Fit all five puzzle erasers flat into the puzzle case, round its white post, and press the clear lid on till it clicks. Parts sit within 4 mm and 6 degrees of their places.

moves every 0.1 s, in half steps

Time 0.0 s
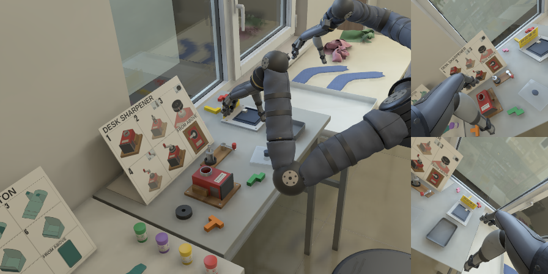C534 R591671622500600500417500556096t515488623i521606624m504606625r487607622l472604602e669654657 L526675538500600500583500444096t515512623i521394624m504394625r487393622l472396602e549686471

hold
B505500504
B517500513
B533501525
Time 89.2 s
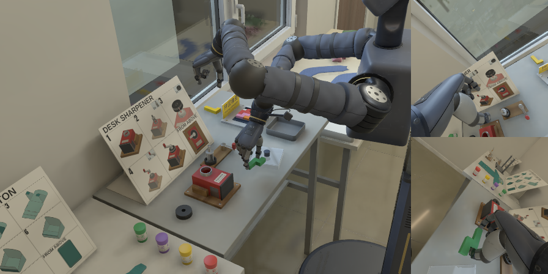C534 R530728550498600498433498426031t515513624i516576625m507543566r490540558l479541553e582666640 L498664576500600500588500453039t515490625i515417626m506456574r490460566l479460559e525618483

R509470610500544498500
R509486614502546498500m500501498r500501499l500501499
R507496614502546500500
R507500612500546500500
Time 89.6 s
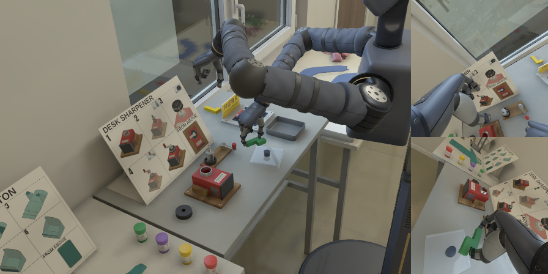C534 R532723575498600499412498453032t515513624i516576625m507544563r490542557l478542551e596665656 L498664576500600500588500453039t515490625i515417626m506456574r490460566l479460559e525618483

R507500614500546498500m500501499r499501499e564496551
R505498616502546498500e562490545
R505498618502546500500e563496539
R509500618502546500500e565494537
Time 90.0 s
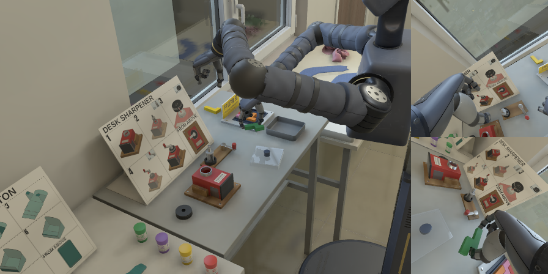C534 R534723601498600500401498487032t515513624i516576625m507545562r490542556l478542551e611665667 L498664576500600500588500453039t515490625i515417626m506456574r490460566l479460559e525618483

R510500620500546500500e563492531
R507500618500546500500e556496524
R505502616502546500500e548496518
R505504616502546500500e541492515
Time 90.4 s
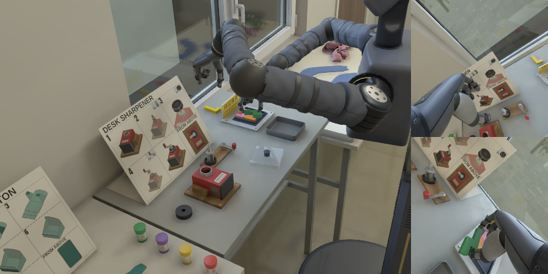C534 R536723628498600500403498523032t515513624i516576625m507545562r490542556l478542551e624663672 L499664576500600500588500453039t515490625i515417626m506456574r490460566l479460559e525618483

R507506610502544500500
R508512602500542500500
R509522582500534500500
R504530552502522500500
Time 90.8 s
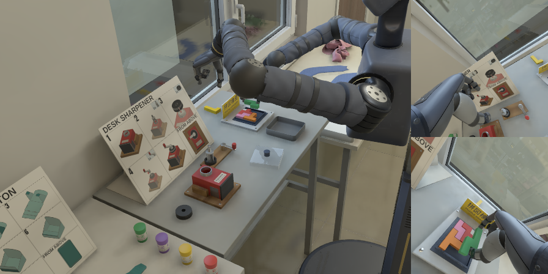C534 R538726650498600500414498552032t515513624i516576625m507545562r490542556l478542551e631664674 L499664576500600500588500453039t515490625i515417626m506456574r490460566l479460559e525618483

R500530526502510500500
R499524508
R500516500t502518497i501484497r500501500
hold
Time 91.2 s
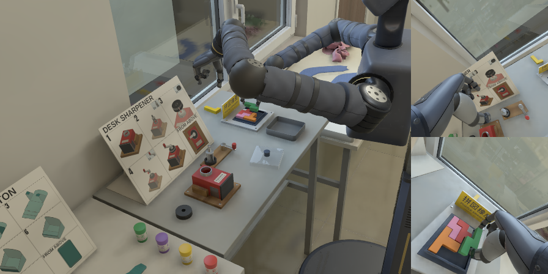C534 R538732654499600501417498556032t515513624i515576625m507545562r490543556l478542551e631666674 L498664576500600500588500453039t515490625i515417626m506456574r490460566l479460559e525618483

hold
hold
hold
hold
R502500500498500502500
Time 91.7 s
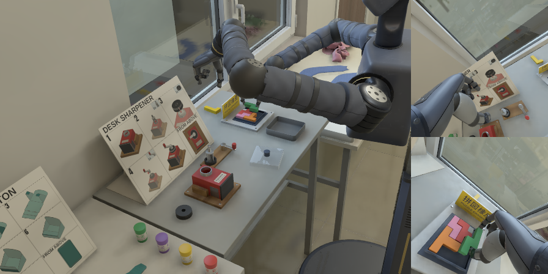C534 R538732653498600501417498555032t516514624i515576625m507545562r490543556l478542551e631666674 L498664576500600500588500453039t515490625i515417626m506456574r490460566l479460559e525618483

R504500502494498506500
R504504504494496506500
R502508504
R498506500
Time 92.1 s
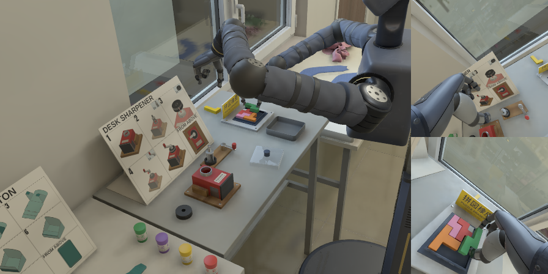C534 R539733654495600498416497554032t516514624i515576625m507545562r490543556l478542551e634667674 L499664576500600500588500453039t515490625i515417626m506456574r490460566l479460559e525618483

R496502498
R496500498
Rt501517498
R502504500
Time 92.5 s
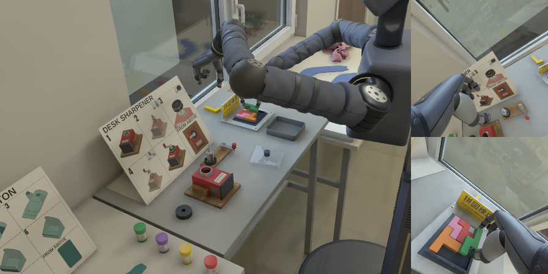C534 R538733654495600498416497554032t516513624i515576625m507545562r490543556l478542551e633667674 L498664576500600500588500453039t515490625i515417626m506456574r490460566l479460559e525618483

R502508500
R500510500
R500512498
R500510498
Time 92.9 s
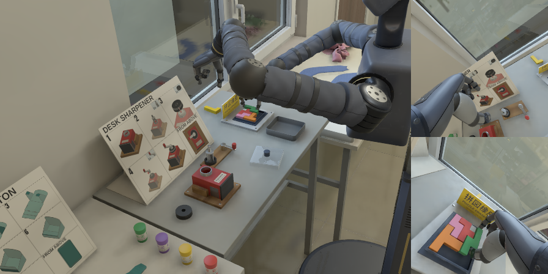C534 R538736653495600498416497554032t516513624i515576625m507545562r490543556l478542551e633668674 L498664576500600500588500453039t515490625i515417626m506456574r490460566l479460559e525618483

hold
hold
hold
Rt500509499i501492499
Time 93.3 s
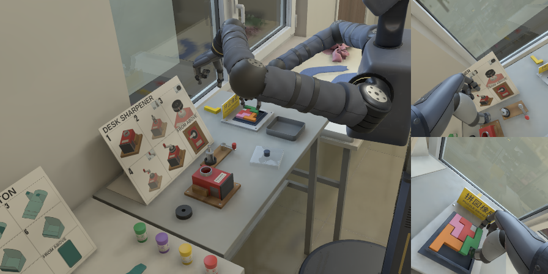C534 R538736653495600498416497554032t516513624i515576625m507545562r490543556l478542551e633668674 L499664576500600500588500453039t515490625i515417626m506456574r490460566l479460559e525618483

R500498500t499500500i500499500
Rt500499500i500501500
R500498502t500497500i500503500
Rt500497500i500504500
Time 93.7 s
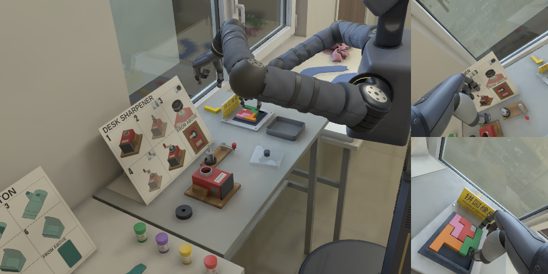C534 R538736654495600498416497554037t515510624i515579625m507545562r490543556l478542551e633668674 L498664576500600500588500453039t515490625i515417626m506456574r490460566l479460559e525618483

Rt500497500
Rt500499500i500503500m500499504r500499502l500499501
Rt500501500m500499506r500500504l501498505
Ri500502500m500500506r500499504l500499503
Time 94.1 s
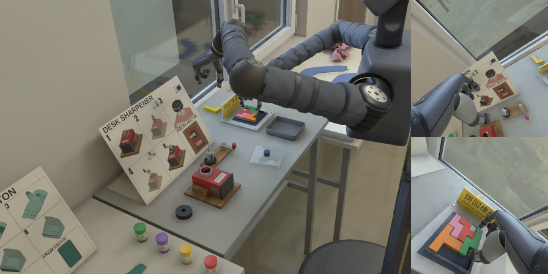C534 R538736654495600498416497554039t515509624i515582625m507544567r490543559l478540554e633668674 L498664576500600500588500453039t515490625i515417626m506456574r490460566l479460559e525618483

Rm500500506r500497504l501499505
R500494500m500500505r500497504l500499504
R500484500m500499504
R500476500500500498500r500500502e496484502
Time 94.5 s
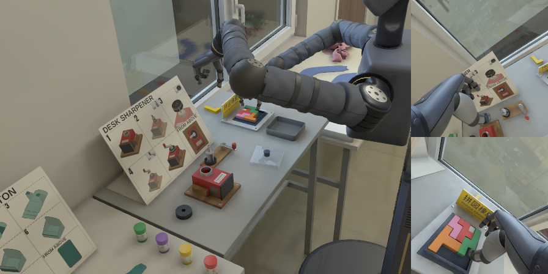C534 R538733654495600498416497554038t515510624i515583625m507544573r490539564l478539558e633667674 L498664576500600500588500453039t515490625i515417626m506456574r490460566l479460559e525618483

R502470498502500494500r500500502l501500501e492480503
R500472498504500494500e490484501
R500480498502500496500m500500501r500501502
R500488500502500496500r500501501
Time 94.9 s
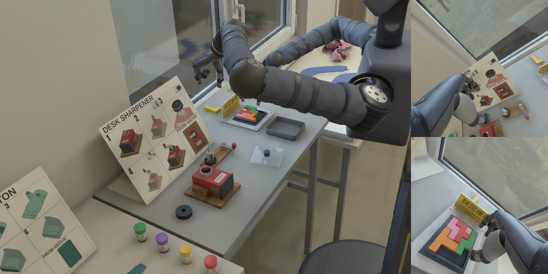C534 R539728654499600500416499554038t515510624i515583625m507543574r490540566l479539559e632664674 L498664576500600500588500453039t515490625i515417626m506456574r490460566l479460559e525618483

hold
hold
hold
R506500494t500504500i501495500
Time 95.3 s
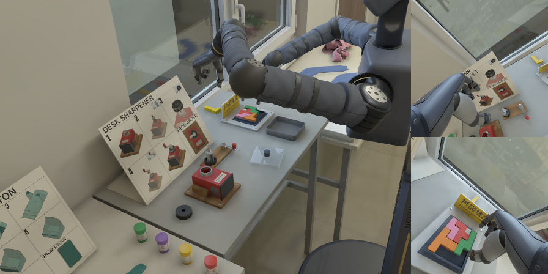C534 R539728654500600500416500554038t515510624i515583625m507543574r490540566l479539559e632663674 L498664576500600500588500453039t515490625i515417626m506456574r490460566l479460559e525618483

R513500489t500505500
R517506487i500495500
R515510485t500504500i500495500
R509512489t500503500i500495500
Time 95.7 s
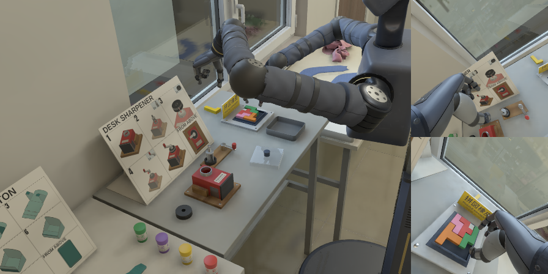C534 R542729651500600500416500554029t515516624i515576625m507543574r490540566l479539559e633664674 L499664576500600500588500453039t515490625i515417626m506456574r490460566l479460559e525618483

R506512496t500504500i500496500
R502508500t500504500i500496500
Rt500504500i500496500
Rt500504500i500496500
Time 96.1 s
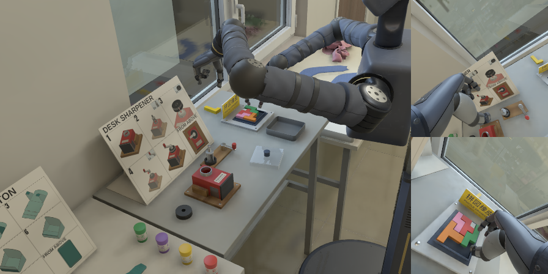C534 R542731650500600500416500554022t515520624i515571625m507543574r490540566l479539559e633665674 L498664576500600500588500453039t515490625i515417626m506456574r490460566l479460559e525618483

Rt500504500i500496500
Rt500505500i500496500
R500502500t500505500i500496500
R500506500t500505500i500496500
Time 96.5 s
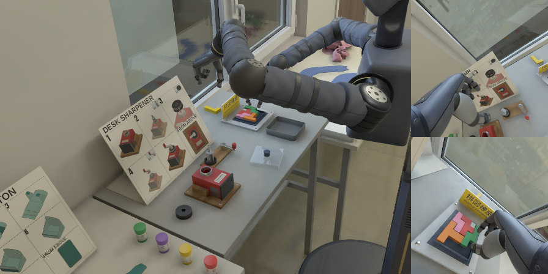C534 R542731650500600500416500554014t515526625i515566625m507543574r490540566l479539559e633665674 L498664576500600500588500453039t515490625i515417626m506456574r490460566l479460559e525618483

R500510498t500505500i500496500
R500512498t500505500i500496500
R500512500t499505500i500496500
R500510500t499505500i500495500
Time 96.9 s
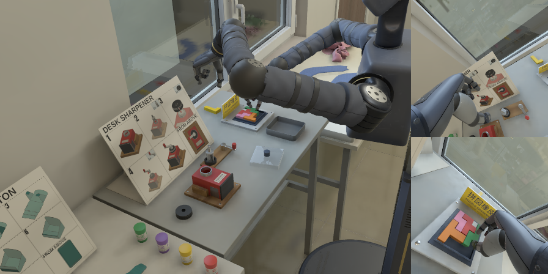C534 R542734650500600500416500554005t515532625i515561625m507543574r490540566l479539559e633666674 L498664576500600500588500453039t515490625i515417626m506456574r490460566l479460559e525618483

R502510500t500505500i501495500
R502508500t500505500i500495500
R500500500500500500500t500505500i501494500
R502500500t500505500i501493500
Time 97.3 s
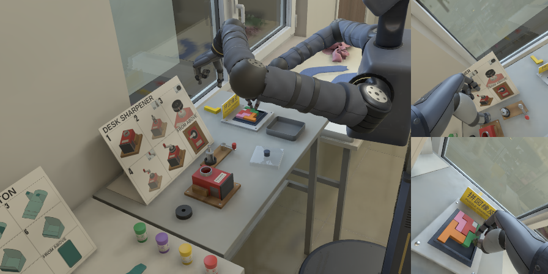C534 R542734650499600501416499554000t515538625i516556626m507543574r490540566l479539559e633667674 L499664576500600500588500453039t515490625i515417626m506456574r490460566l479460559e525618483

Rt500505500i501494500
Rt500503499
Rt500506498i501493498m500500498r500500498l500500499
Rm500500497r500500497l500500498
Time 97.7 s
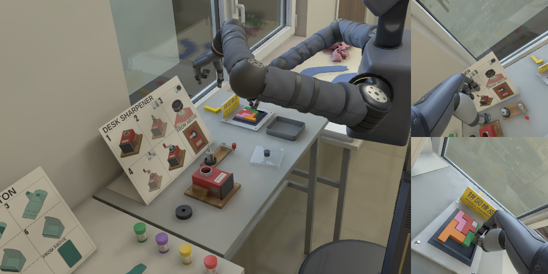C534 R542734650499600501416499554000t515541624i517552626m507543573r490540565l479539559e633667674 L499664576500600500588500453039t515490625i515417626m506456574r490460566l479460559e525618483

Rm500500497r500500497l500500497
R500492500t501511496i502488495m500500497r500500497
R502480500498500498500t502518493i503482492m500500497r500500497l501501498
R502474500t503519492i504481491m500500497r500500497l501501498
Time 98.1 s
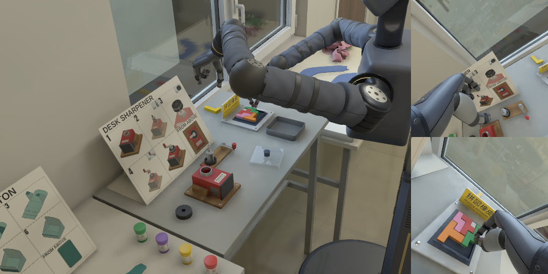C534 R542731651500600500416500554000t514542624i518550625m507543569r490540561l479540555e633666674 L498664576500600500588500453039t515490625i515417626m506456574r490460566l479460559e525618483

R502478498500500500500i503482492m500500497r500500497l501501498
R500484498i503482492m500500497r500501497l500500498
Rt503518493m500500497l500500498
Rm500500497r500501498l500500498
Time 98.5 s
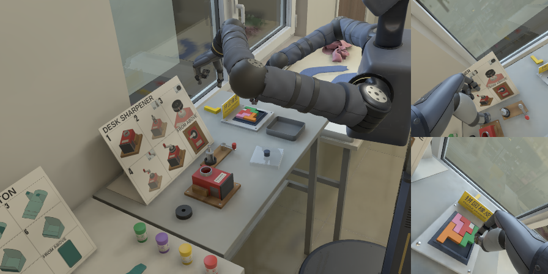C534 R542728650500600500416500554000t514542624i517551625m507544565r490541558l479541552e634664674 L498664576500600500588500453039t515490625i515417626m506456574r490460566l479460559e525618483

Rt503518493m500501498r500501498l500501498
Rm500501498
Rr499501499l500501499
Rm500501499
R498488500t502511496i502488495m500500501r500501500l500500501
R496470502t501488502i499512502m500499505r500500502l500500503
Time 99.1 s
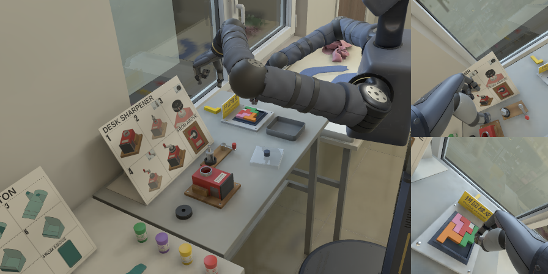C534 R542727650500600500416500554000t514542624i517551625m507545563r490542556l478542551e634664675 L498664576500600500588500453039t515490625i515417626m506456574r490460566l479460559e525618483

R487444507500502500500t502468503i498534502m499501507r500499506l500499505
R471420512500504500500t501461501i497538501m499499509r500497506l500498505
R441420519500506500500t500468498i500529498r500499507e455466494
R414440527502508500500i501515497m500499504l500500502
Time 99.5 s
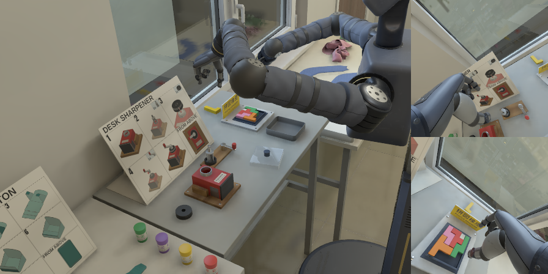C534 R535712653500600500418500557046t515505626i514588627m506543573r490540563l478540557e629659674 L499664576500600500588500453039t515490625i515417626m506456574r490460566l479460559e525618483

R396462534502510500500r500500502l501500502
R391484537500510502500r500500501
R390508535500510502500
R394532533502510502500e409510447
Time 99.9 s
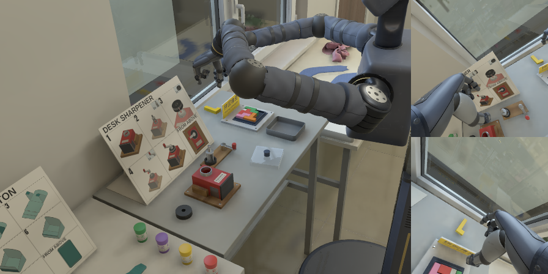C534 R511708661500600500422500563056t515498624i515595625m506544574r490540566l478540559e609658667 L498664576500600500588500453039t515490625i515417626m506456574r490460566l479460559e525618483

R412556527502508502500l500499501
R436578523502506502500
R463582515502504504500
R485568507502502504500
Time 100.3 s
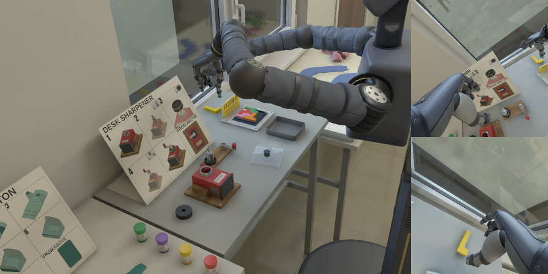C534 R496723666500600500425500566056t515498624i515595625m506544574r490540566l478539560e596664656 L498665576500600500588500453039t515490625i515417626m506456574r490460566l479460559e525618483

R498550504
R502532502
R502518500l501500500
R500508500
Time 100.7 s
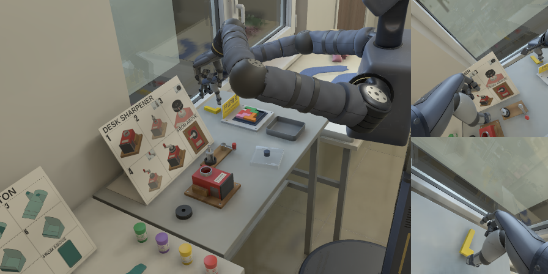C534 R496731667499600501425498566056t515498624i515595625m506544574r490540566l478539560e595668654 L499664576500600500588500453039t515490625i515417626m506456574r490460566l479460559e525618483

hold
hold
R502502498
R502512498
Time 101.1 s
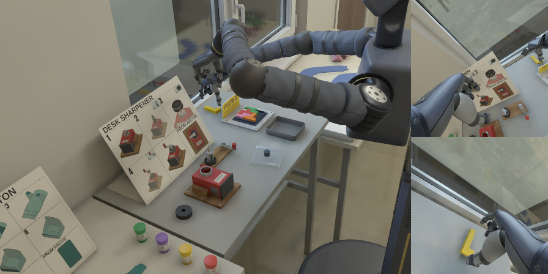C534 R496731667498600501425498566056t515498624i515595625m506544574r490540566l479539560e595669654 L498664576500600500588500453039t515490625i515417626m506456574r490460566l479460559e525618483

R504524496
R504536496
R502538498e497512492
R502530500
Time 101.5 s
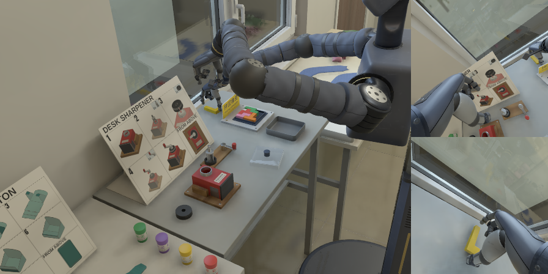C534 R497738666499600501425498566056t515498624i515595625m506544574r490540566l479539560e595672653 L498664576500600500588500453039t515490625i515417626m506456574r490460566l479460559e525618483

R502518500
R502508500
hold
hold
R500500500t500506500i499493500
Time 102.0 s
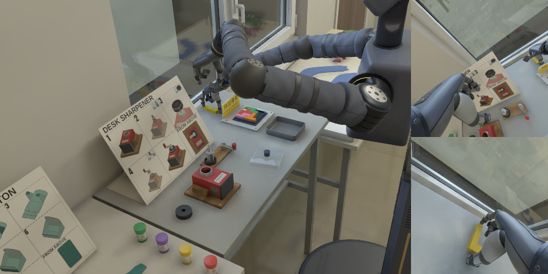C534 R497741666499600501425498566056t515498624i515595625m506544574r490540566l479539560e595673653 L498664576500600500588500453039t515490625i515417626m506456574r490460566l479460559e525618483

hold
Rt500506500i500493500
Rt500506500i500493500
Rt500506500i500498500
Rt500505501i500495501
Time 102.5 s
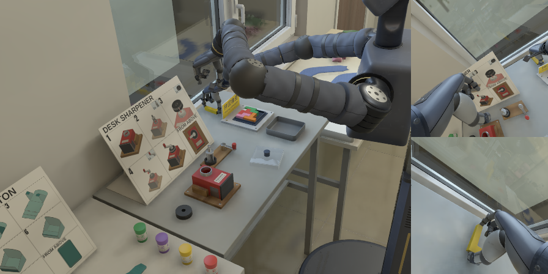C534 R497741666499600501425498566046t515505624i515588625m506544574r490540566l479539560e595673653 L498664576500600500588500453039t515490625i515417626m506456574r490460566l479460559e525618483

Rt500509500i501490500m500500497r500500498l500501498
Rt501513500i502484500r500500497l501500497
Rt501514500m500500497r500500497l501500497
R500500500i501485500m500500497r500500497l501500497
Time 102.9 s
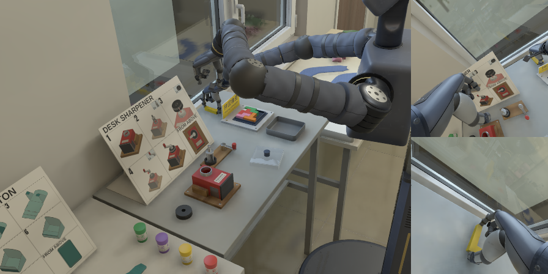C534 R497741666499600501425498566045t515505624i516586625m506544571r490540563l479539556e595673653 L498664576500600500588500453039t515490625i515417626m506456574r490460566l479460559e525618483

R500488500m500500497r500500497
R498470500m500500497r500500497l500500498
R502438502500498500500m500500497r500500497l500500498
R510406501500494498500
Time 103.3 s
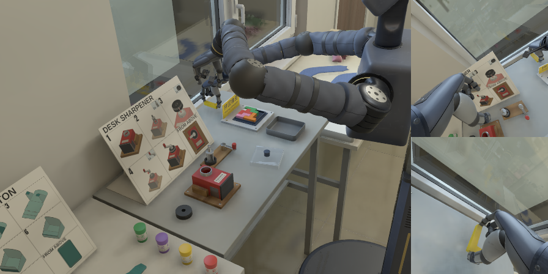C534 R497731666499600501425498566045t515505625i515586626m506544567r490540559l479539554e596670655 L498664576500600500588500453039t515490625i515417626m506456574r490460566l479460559e525618483

R522390500500484498500i500486499m500500497r500501497l500501498e533444541
R538392495500470500500e552444552
R554414498500458500500m501500497
R566446503498448498500m500501498r500501499l500501499
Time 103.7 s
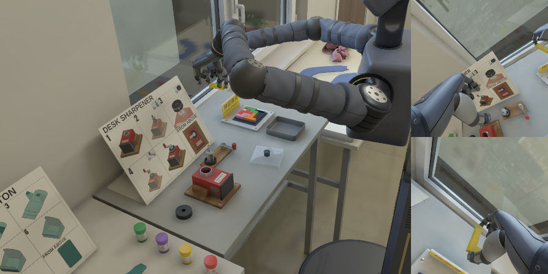C534 R506710666498600501410498545045t515505625i514586625m506544564r490541557l479540552e607659665 L498664576500600500588500453039t515490625i515417626m506456574r490460566l479460559e525618483

R575474504498440498500
R574492498498438498500
R572500492500440500500r499501499l500501499
R567500487500440500500
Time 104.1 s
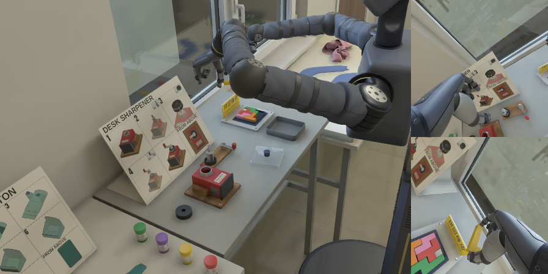C534 R522708665499600501400499500045t515505625i514586625m506545563r490542556l478542551e625659673 L498664576500600500588500453039t515490625i515417626m506456574r490460566l479460559e525618483

R562502477498440498500
R555502465498440498500
R551504456498440500500e529502506
R546504448498440500500
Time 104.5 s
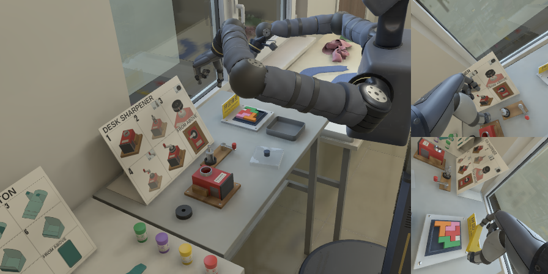C534 R534708656498600500410499456045t515505625i514586625m506545563r490542556l478542551e634659675 L498664576500600500588500453039t515490625i515417626m506456574r490460566l479460559e525618483

R544510442498440498500
R543522436498440498500
R536544443498446500500
R528576454500456500500
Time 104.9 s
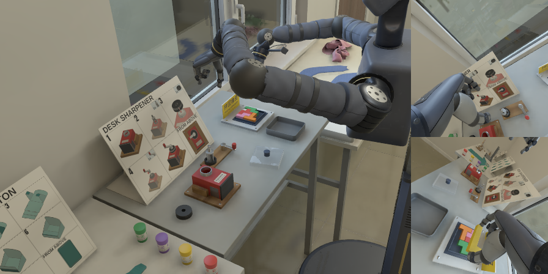C534 R543715644498600499436498423045t515505625i514586625m506545563r490542556l478542551e635663675 L498664576500600500588500453039t515490625i515417626m506456574r490460566l479460559e525618483

R518586469500470500500
R509574485498486498500e489524493
R504554496
R502536498500500500500
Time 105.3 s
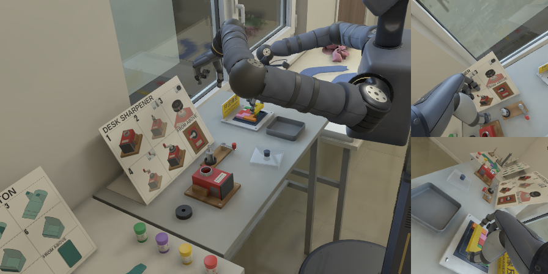C534 R544730641500600498444498417045t515505625i514586625m506545563r490542556l478542551e633669673 L498664576500600500588500453039t515490625i515417626m506456574r490460566l479460559e525618483

R502520498
R500508500
R500502500
hold
hold
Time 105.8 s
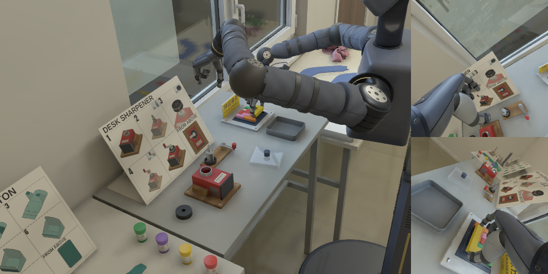C534 R544732641499600499444498417045t515505625i514586625m506545563r490542556l478542551e632670673 L498664576500600500588500453039t515490625i515417626m506456574r490460566l479460559e525618483

hold
R504498500502500502500
R508500499505500508500
R510502499505500508500
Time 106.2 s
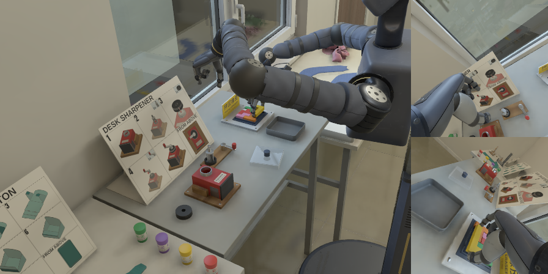C534 R545732641496600501444498417045t515505625i514586625m506545563r490542556l478542551e634670673 L498664576500600500588500453039t515490625i515417626m506456574r490460566l479460559e525618483

Rt500515499r500501500
R502502500
R500506500
hold
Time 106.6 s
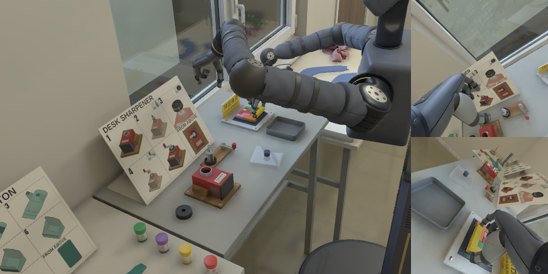C534 R546733641495600501444499417045t515505624i514586625m506545563r490543556l478542550e636670674 L498664576500600500588500453039t515490625i515417626m506456574r490460566l479460559e525618483

R498502500
R498502500
R500504498
R500504498
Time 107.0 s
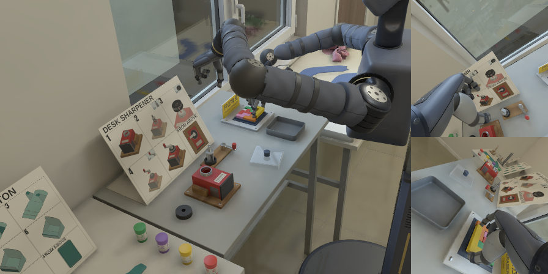C534 R546734641495600501444499417045t515505624i514586625m506545563r490543556l478542550e635671673 L498664576500600500588500453039t515490625i515417626m506456574r490460566l479460559e525618483

hold
hold
hold
R498500498
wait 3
